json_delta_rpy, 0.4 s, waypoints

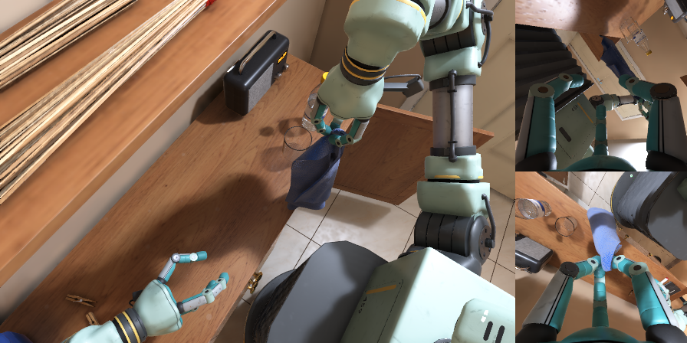R 320 -236 1164, -1 -1 -100, -9 100 -1, 0, tips 0 -5 147, 7 11 146, -7 1 146. L 376 70 980, -30 -88 -36, 92 -36 13, 60, tips 0 38 146, 33 -19 146, -33 -19 146. Camera 283 103 1615, 20 -39 -90, -83 -55 5

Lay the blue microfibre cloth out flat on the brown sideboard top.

{"right": {"position": {"x": 50.1, "y": 79.1, "z": 64.7}, "rotation": {"roll": 1.8, "pitch": -2.4, "yaw": -0.4}, "grip": 0.36, "thumb": {"thumb_x": 0.0, "thumb_y": 33.4, "thumb_z": -26.6}, "index": {"index_x": -36.5, "index_y": -27.0, "index_z": -38.7}, "middle": {"middle_x": 39.2, "middle_y": -19.7, "middle_z": -40.9}}, "left": {"position": {"x": 36.7, "y": 0.6, "z": -6.8}, "rotation": {"roll": -6.4, "pitch": 8.6, "yaw": 8.0}, "thumb": {"thumb_x": 0.0, "thumb_y": 0.2, "thumb_z": 0.0}, "index": {"index_x": 0.3, "index_y": -0.3, "index_z": 0.1}, "middle": {"middle_x": -0.3, "middle_y": -0.3, "middle_z": 0.1}}}
